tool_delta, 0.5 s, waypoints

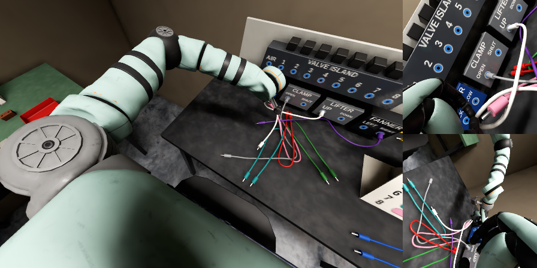R 396 248 77, 24 94 25, -72 0 70, 13, tips 14 22 90, 14 58 91, 5 36 62. L 254 423 405, 0 96 27, -77 17 -61, 0, tips 15 -30 91, 16 -43 92, 6 -38 53. Base. Head 30 56. Camera 539, -4 87 49, 100 5 0

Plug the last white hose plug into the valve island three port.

R500500500500500500499t500500500i500500500m500500500 L499500499499500499500t502483489i503515488m500500500 B500500500
